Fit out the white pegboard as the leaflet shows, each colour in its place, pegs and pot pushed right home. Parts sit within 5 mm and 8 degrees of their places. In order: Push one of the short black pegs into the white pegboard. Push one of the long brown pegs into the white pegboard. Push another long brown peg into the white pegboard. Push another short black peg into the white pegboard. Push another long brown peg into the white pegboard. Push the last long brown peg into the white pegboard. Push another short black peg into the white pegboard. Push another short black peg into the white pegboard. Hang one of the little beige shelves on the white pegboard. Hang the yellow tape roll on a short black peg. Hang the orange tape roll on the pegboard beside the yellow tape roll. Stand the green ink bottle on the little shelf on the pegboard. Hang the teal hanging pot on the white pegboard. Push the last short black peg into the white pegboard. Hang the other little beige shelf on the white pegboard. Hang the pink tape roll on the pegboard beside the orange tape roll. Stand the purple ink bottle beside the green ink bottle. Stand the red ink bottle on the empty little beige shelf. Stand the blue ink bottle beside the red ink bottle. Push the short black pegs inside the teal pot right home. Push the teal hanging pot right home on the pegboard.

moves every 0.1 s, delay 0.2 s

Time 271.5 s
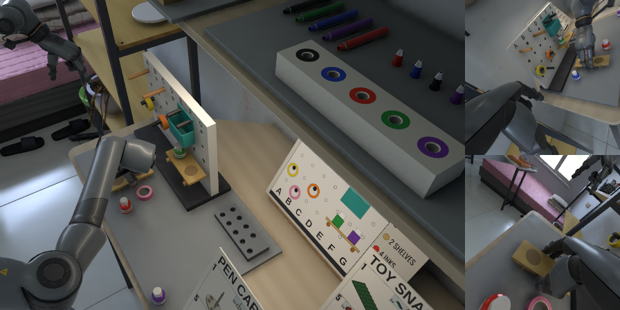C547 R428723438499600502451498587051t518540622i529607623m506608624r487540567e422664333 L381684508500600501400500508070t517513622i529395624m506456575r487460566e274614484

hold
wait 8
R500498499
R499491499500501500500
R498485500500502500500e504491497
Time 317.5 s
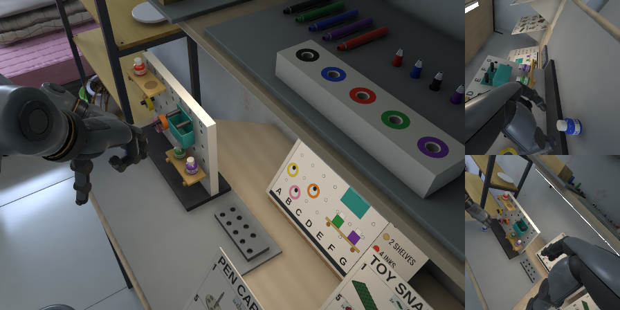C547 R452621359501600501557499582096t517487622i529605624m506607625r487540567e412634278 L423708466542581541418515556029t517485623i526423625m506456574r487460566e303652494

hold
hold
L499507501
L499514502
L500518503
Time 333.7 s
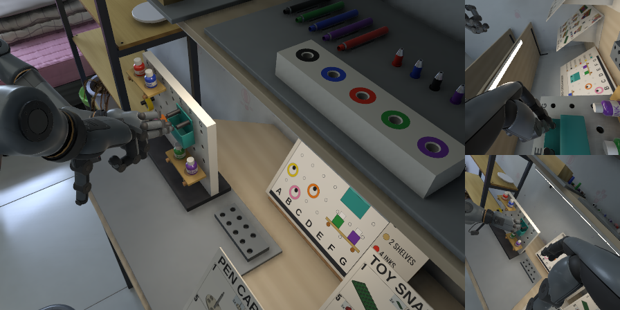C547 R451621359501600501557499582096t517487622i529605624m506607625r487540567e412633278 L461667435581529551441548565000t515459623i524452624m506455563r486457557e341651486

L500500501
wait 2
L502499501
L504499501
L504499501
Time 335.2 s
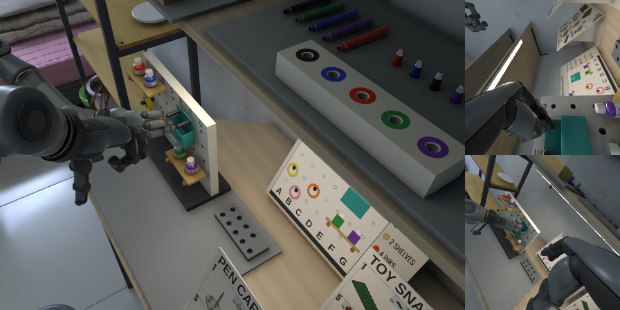C547 R451621359501600501557499582096t517487622i529605624m506607625r487540567e412633278 L463666436581529551442548565000t515459623i524452624m506455563r486457557e342651486

L490500510
L488500516
L487500518
L488501517
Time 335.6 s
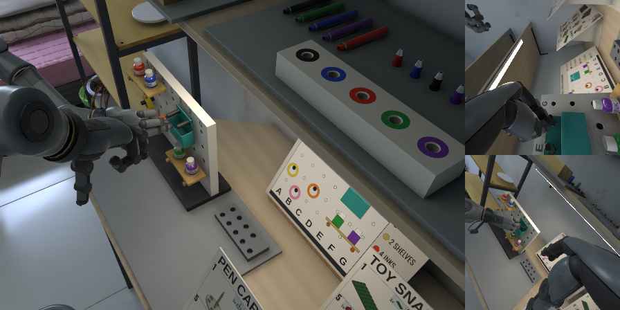C547 R452621359501600501557499582096t517487622i529605624m506607625r487540567e412633278 L460667438581530551441548565000t515459623i524452624m506455563r486457557e339650487

L491501513
L495500508
hold
hold
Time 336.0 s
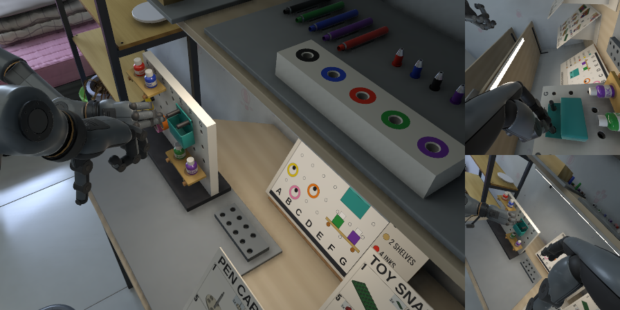C547 R451621360501600501557499582096t517487622i529605624m506607625r487540567e412633278 L455667445581529551441548565000t515459623i524452624m506455563r486457557e331649491

hold
L503499501
L505498502
L505499502
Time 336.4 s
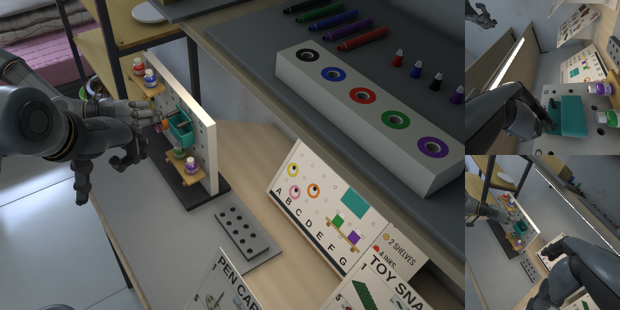C547 R452621359501600501557499582096t517487622i529605624m506607625r487540567e412633278 L455667446581529551441548565000t515459623i524452624m506455563r486457557e331649491

L504500501e503496500
L503500502e503496500
L504500503i499511495
hold
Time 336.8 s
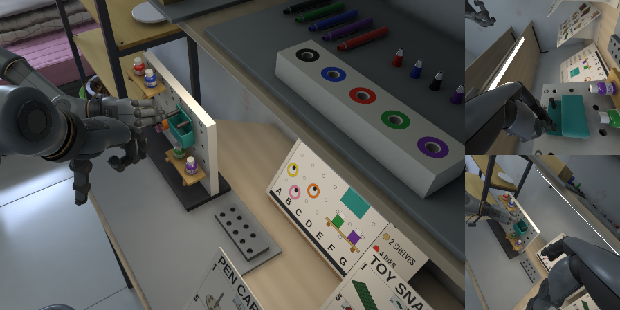C547 R451621359501600501557498582096t517487622i529605624m506607625r487540567e412633278 L456666446581529551442548565000t515459623i524452624m506455563r486457557e332648491

hold
L496501498
L491502494
L491506492
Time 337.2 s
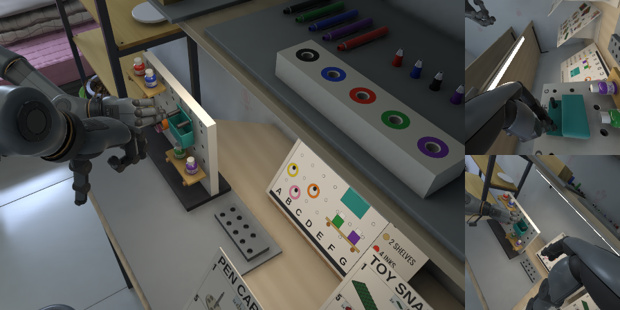C547 R451621359501600501557499582096t517487622i529605624m506607625r487540567e412634278 L456666446581529551442548565000t515459623i524452624m506455563r486457557e332648491

L494510491
L499517491
L504522493
L508518497
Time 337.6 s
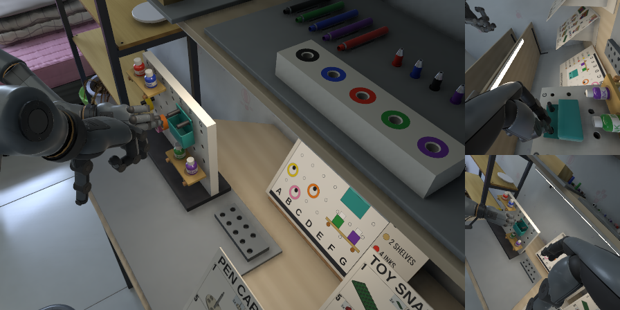C547 R451621359501600501557499582096t517487622i529605624m506607625r487540567e412634278 L454670443581529551442548565000t515459623i524452624m506455563r486457557e332649491

L510511500
L510506503e507500497
L508502505
L507500505
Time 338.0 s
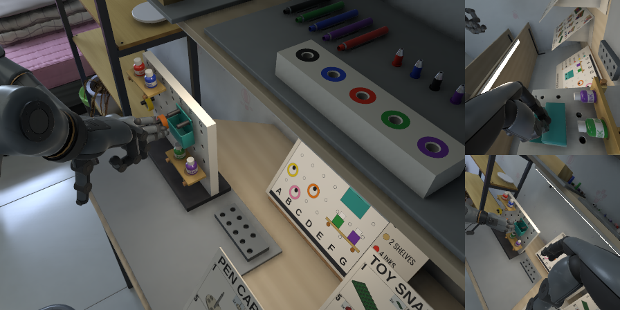C547 R452621360501600501557499582096t517487622i529605624m506607625r487540567e412634278 L457677442581530551441548565000t515459623i524452624m506455563r486457557e335655488

L506499503
L504500502
L502501502
L501501501t504492497
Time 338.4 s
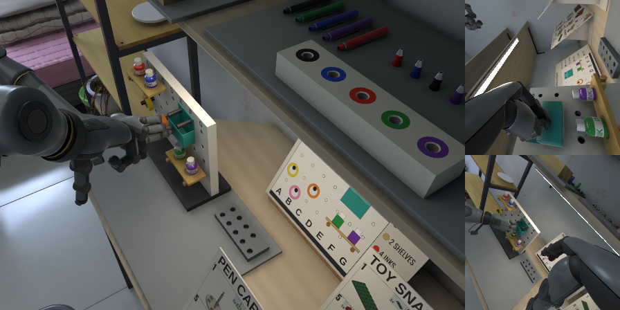C547 R451621359501600501557499582096t517487622i529605624m506607625r487540567e412634278 L460677443581530551441548565000t514455622i523455623m506455563r486457557e337654487

hold
L501500501
hold
hold
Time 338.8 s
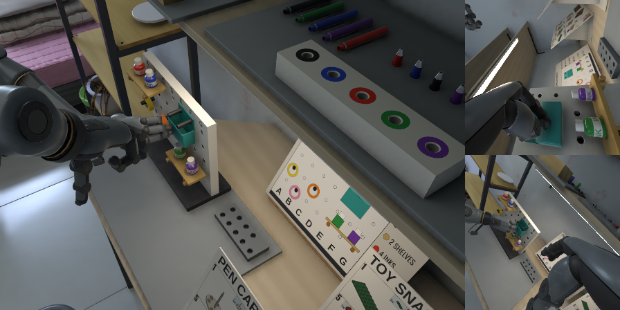C547 R451621359501600501557499582096t517487622i529605624m506607625r487540567e412634278 L460677443581530551441548565000t512455621i523455623m506455563r486457557e337655487

hold
L499499500
L493499496
L485500490
L474500484
L469500481e489500504
L479500487
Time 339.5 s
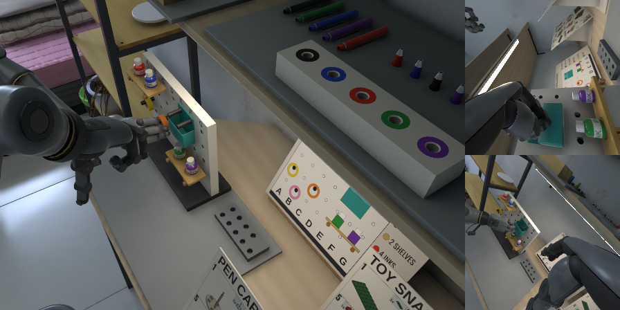C547 R452621360501600501557499582096t517487622i529605624m506607625r487540567e412634278 L455677440581530551441548565000t512455621i523455623m506455563r486457557e334655488

hold
L500501500
hold
L498500499t506493498i500507497
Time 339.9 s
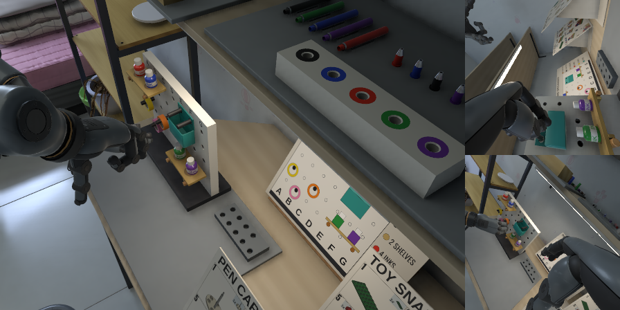C547 R451621359501600501557498582096t517487622i529605624m506607625r487540567e412633278 L448677436581529551442548565000t512455621i523455623m506455563r486457557e332655489

L485500491t504503501i500496501m500501503r500501502
L473500483t504521503i502476504m500502507r500502506
L473500483t500532502i503464503m500501507r500501506e493502502
L481501488t502529502i503464502m500501508r500501506
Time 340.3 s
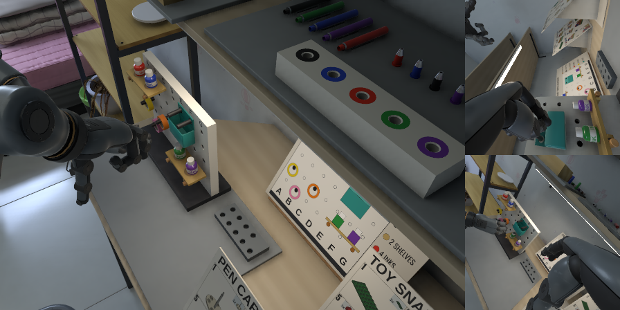C547 R452621360501600501557499582096t517487622i529605624m506607625r487540567e412633278 L444678433581530551441548565000t512456622i523454623m506456565r487458558e330656489

L492501494t502521500i502480499m500499506r500501505
L498501498
Li500498499
hold
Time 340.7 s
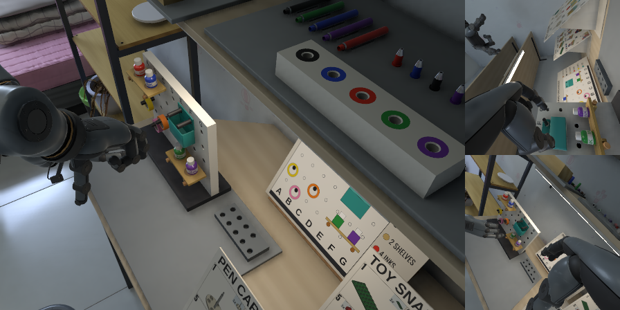C547 R451621359501600501557499582096t517487622i529605624m506607625r487540567e412633278 L437678429581529551441548565035t515488624i527417626m506456574r487460565e329657489

hold
hold
hold
hold
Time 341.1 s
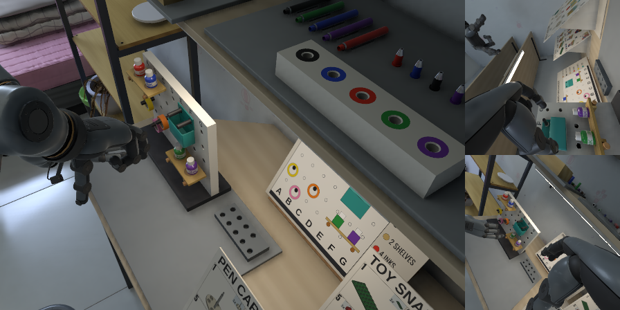C547 R451621359501600501557499582096t517487622i529605624m506607625r487540567e412633278 L437678429581529551441548565039t517492624i527416625m506456575r487460566e329657489

hold
hold
hold
hold
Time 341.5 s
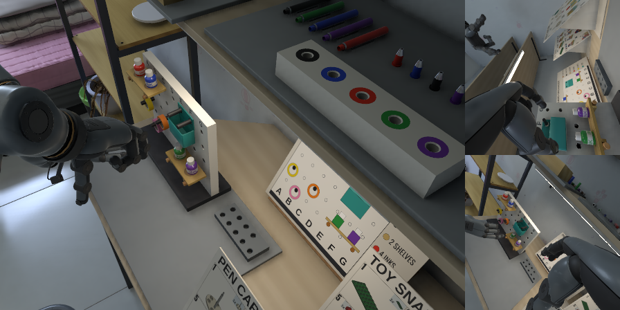C547 R452621359501600501557499582096t517487622i529605624m506607625r487540567e412633278 L437678429581530551441548565039t517492624i527416625m506456575r487460566e329657489

hold
hold
hold
hold
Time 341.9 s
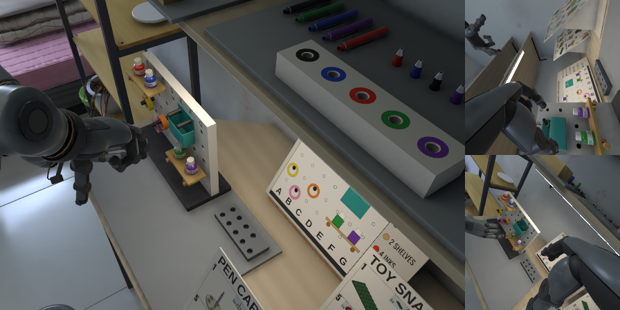C547 R452621359501600501557499582096t517487622i529605624m506607625r487540567e412633278 L437678429581529551441548565039t517492624i527416625m506456575r487460566e329657489

done
